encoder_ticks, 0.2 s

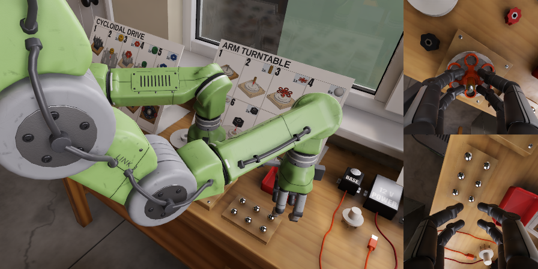R joints 19 -2 23 78 137 124 88, 457 -327 851, 0 0 -100, 87 50 0, 25, tips 18 -20 147, 18 20 146, -18 20 147, -18 -20 147. L joints -41 10 26 54 145 109 -50, 435 -105 832, 0 0 -100, 57 -82 0, 23, tips 19 20 147, 18 -20 147, -18 -20 147, -18 20 147. Torso joints 814. Base. Camera -8 -455 1389, 61 50 -62, 66 -75 4
2262,2027,2315,2934,3604,3455,3050,25,18,-20,147,18,20,146,-18,20,147,-18,-20,147,1586,2167,2340,2663,3692,3293,1482,23,19,20,147,18,-20,147,-18,-20,147,-18,20,147,814,0,0,2048

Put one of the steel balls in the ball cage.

2262,2028,2313,2933,3606,3452,3052,24,18,-20,147,18,20,147,-18,20,147,-18,-20,146,1585,2158,2353,2671,3683,3311,1473,34,19,26,147,18,-26,147,-18,-26,147,-18,26,147,814,0,0,2048
